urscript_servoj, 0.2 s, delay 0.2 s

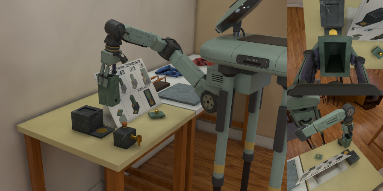R joints 10 119 -68 90 -71 106 -104, 609 322 273, 19 4 -98, 20 -98 0, 58. Torso joints 594. Base. Camera -507 1244 718, 65 -68 -34, -72 -69 0
servoj([0.1811, 2.0790, -1.1870, 1.5699, -1.2343, 1.8565, -1.8186])
rq_move(133)
set_torso([0.594])
set_base([0.000, 0.000, 0.0000])

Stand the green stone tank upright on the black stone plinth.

servoj([0.0291, 2.0541, -1.3187, 1.2566, -1.3563, 1.8353, -2.0337])
rq_move(155)
set_base([0.000, 0.000, -0.0001])
